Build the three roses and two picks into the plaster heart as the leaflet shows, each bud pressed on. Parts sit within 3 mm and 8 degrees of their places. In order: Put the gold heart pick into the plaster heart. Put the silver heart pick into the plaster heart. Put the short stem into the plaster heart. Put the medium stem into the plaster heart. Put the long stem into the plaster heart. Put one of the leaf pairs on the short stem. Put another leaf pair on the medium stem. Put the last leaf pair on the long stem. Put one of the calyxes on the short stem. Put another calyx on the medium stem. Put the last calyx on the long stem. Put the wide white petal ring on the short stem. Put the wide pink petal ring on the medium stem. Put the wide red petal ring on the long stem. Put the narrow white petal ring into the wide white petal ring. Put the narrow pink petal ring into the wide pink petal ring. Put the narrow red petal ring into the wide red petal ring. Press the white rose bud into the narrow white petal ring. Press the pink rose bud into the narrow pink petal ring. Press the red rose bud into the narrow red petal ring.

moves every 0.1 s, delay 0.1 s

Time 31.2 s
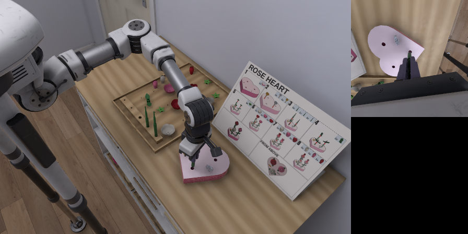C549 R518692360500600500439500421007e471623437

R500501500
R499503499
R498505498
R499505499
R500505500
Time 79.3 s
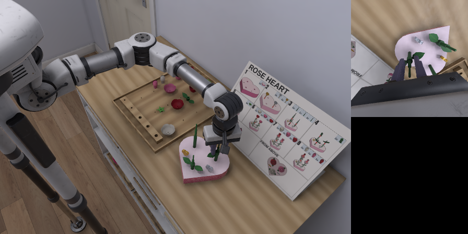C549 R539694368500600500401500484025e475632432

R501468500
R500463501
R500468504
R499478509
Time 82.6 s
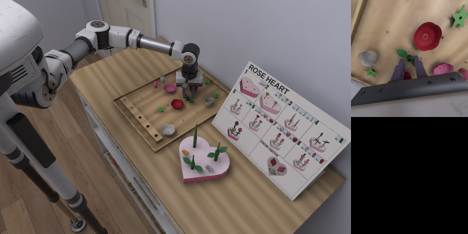C549 R516712453500600501400500500026e428641466

hold
R500500500500500500474
hold
hold
hold
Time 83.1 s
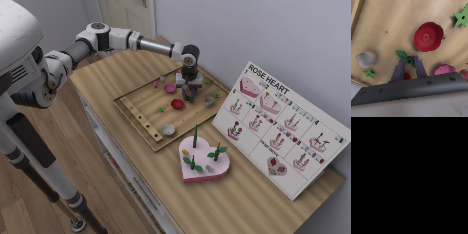C549 R516713453500600501400500500022e428642466

hold
hold
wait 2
R500490500
R500479497500501500500
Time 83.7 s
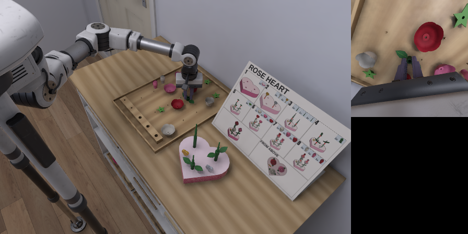C549 R516713453500600500400500500014e428642466

R501469486500504500500
R502464473500509500500
R504463464500514500500
R504465459500517501500
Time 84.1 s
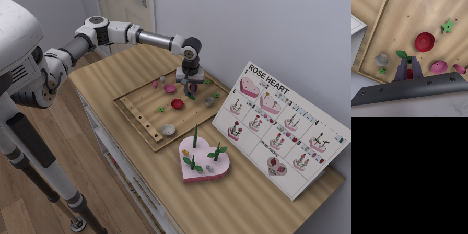C549 R517699445501600501400500509014e429636467

R505466455500518501500
R506467454500518500500
R506467454499518500500
R506467454499518500500
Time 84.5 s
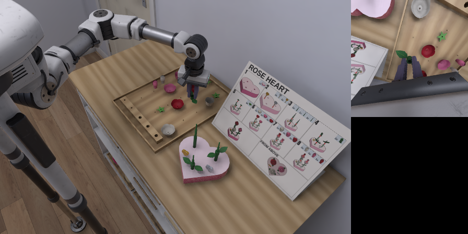C549 R519685427500600501406500535014e436628464

R504467453500518501500
R503468452500518501500
R503471450500518500500
R502475450499517500500
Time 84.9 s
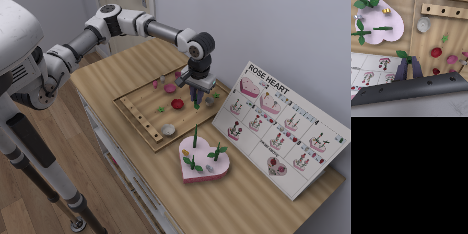C549 R521671406500600501419499558014e446621458

R501481452499516500500
R501488455500514500500
R500499467500509500500e519502485
R499507479
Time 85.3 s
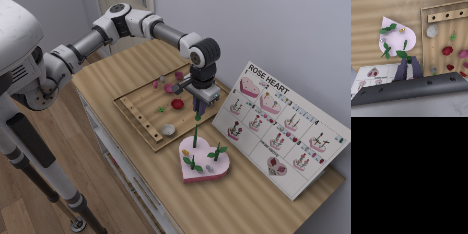C549 R522664387500600501434499575014e457616450

R499507491
R499503497
hold
hold
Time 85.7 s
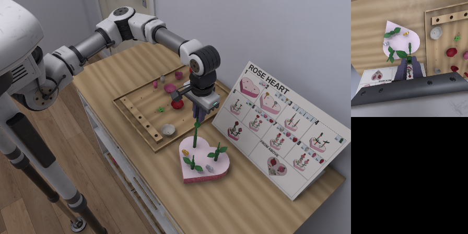C549 R521666383500600500434500575014e460618448

R498502501
R495504501
R496507500
R499510500
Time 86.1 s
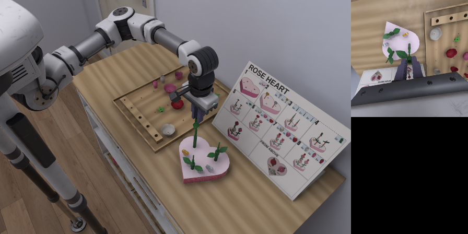C549 R520667383500600500434500575014e459618449

R500514499
R499516499
R499516500
R500515500
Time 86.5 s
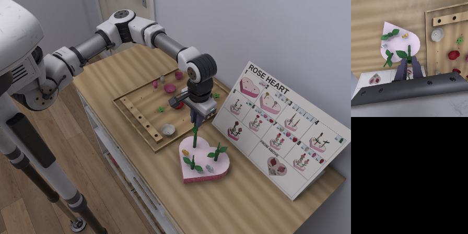C549 R520673383500600500434500575014e459621449

R500509500
R500503500
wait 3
R501501500
R501502500
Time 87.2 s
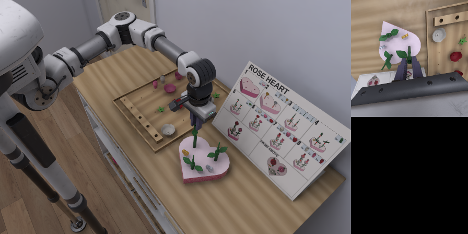C549 R520676383500600500434500575014e459623449

R501504500
R500505500
R500506500
R500506499
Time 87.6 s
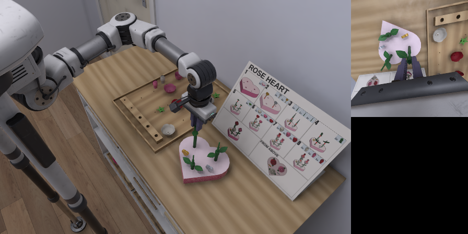C549 R520678383500600500434500575014e459623449

R500506499
R500506500
R500506500
R500506500
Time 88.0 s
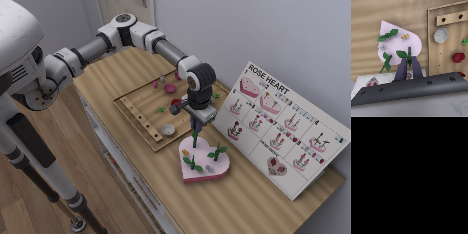C549 R520680383500600500434500575014e459625449

R500505500
R500505500
R500506500
R500506500
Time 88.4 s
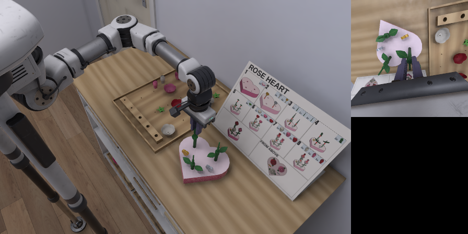C549 R520683383500600500434500575014e459626449

R500506500
R500506500
R500506500
R500505499
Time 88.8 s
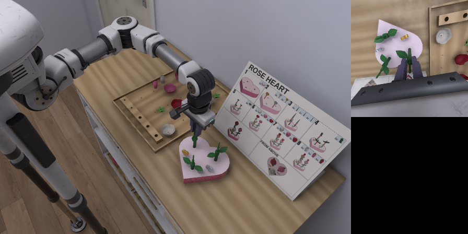C549 R520685383500600500434500575014e459627449

R500504500
R500503500500501500514
R500502501500501500511
R500501500500500500500
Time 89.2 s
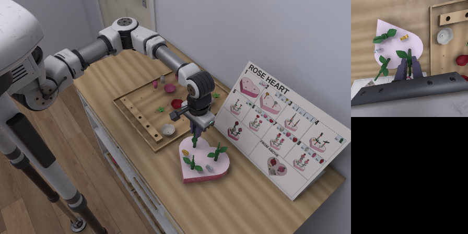C549 R520687383500600500435500576014e459628449

hold
hold
hold
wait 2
R499490501
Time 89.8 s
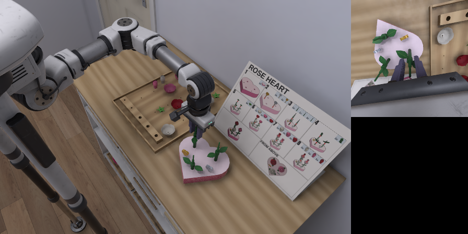C549 R520687383500600500435500576025e459628449

R499480501
R499469501
R499464501
R497466505
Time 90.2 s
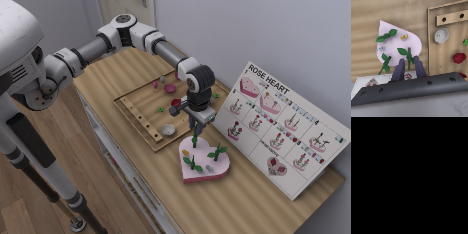C549 R520680383500600500435500576025e459624450

R494474512500499500500
R487486526500496500500
R481498537500494500529e468504524
R477510542500492500500
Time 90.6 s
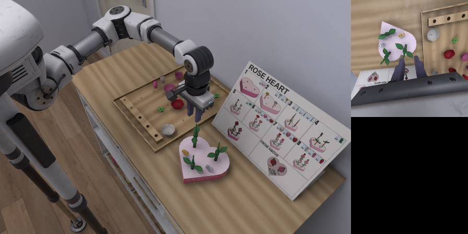C549 R517669389500600500433500574025e454619453

R477520542500492501500
R477527540500492501500
R477530538500492500500
R476533538500492500500
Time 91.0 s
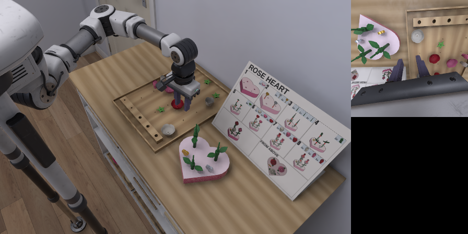C549 R507676406500600500425500566041e438624463

R476534538500492500500
R476535536500492500500
R476535535500492500500
R476532533500493501500
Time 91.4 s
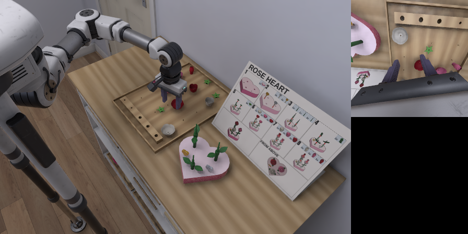C549 R497690422500600500417500556054e420631469

R478527529501494500500
R484521521501496500500e475512502
R490516513500498500500
R495509506
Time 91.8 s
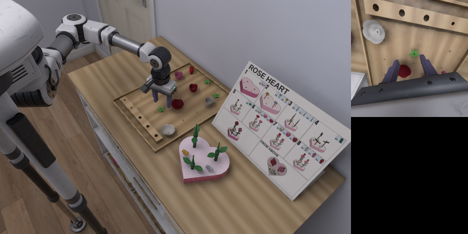C549 R488702434500600500413500549054e406637471

hold
hold
R500506502
R500514504
